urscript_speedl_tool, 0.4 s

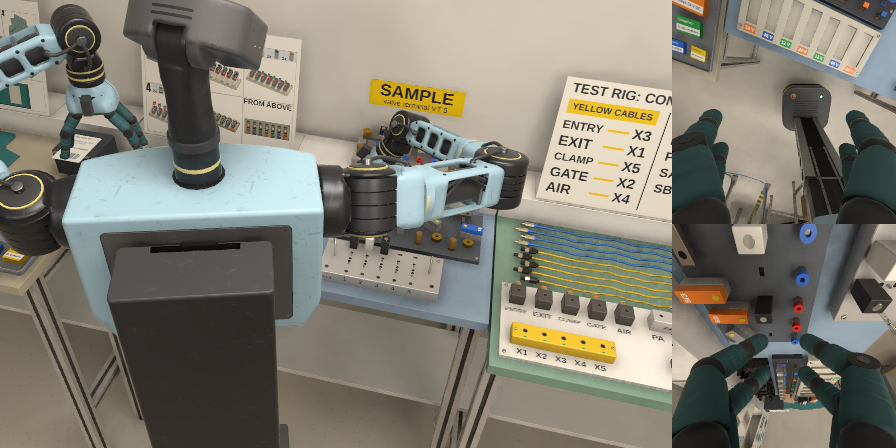R 76 888 1136, -49 86 10, -22 -1 -98, 28, tips 19 -22 131, 19 22 131, -19 22 131, -19 -22 131. L -400 651 943, 0 100 0, 99 0 11, 112, tips 19 66 131, 19 -66 131, -19 -66 131, -19 66 131. Base. Camera 992, 3 66 75, 100 -4 0

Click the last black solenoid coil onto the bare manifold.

speedl(in_tool([0.013, -0.034, 0.079, 0.00, 0.01, 0.01]), a=5) # right
rq_move(190) # right
set_thumb([0.000, 0.000, 0.000]) # right
set_index([0.000, 0.000, 0.000]) # right
set_middle([0.000, 0.000, 0.000]) # right
set_ring([0.000, 0.000, 0.000]) # right
speedl(in_tool([0.000, -0.001, 0.000, 0.00, 0.00, 0.00]), a=5) # left
rq_move(0) # left
set_thumb([0.000, 0.000, 0.000]) # left
set_index([0.000, 0.000, 0.000]) # left
set_middle([0.000, 0.000, 0.000]) # left
set_ring([0.000, 0.000, 0.000]) # left
set_base([0.000, 0.000, 0.000])
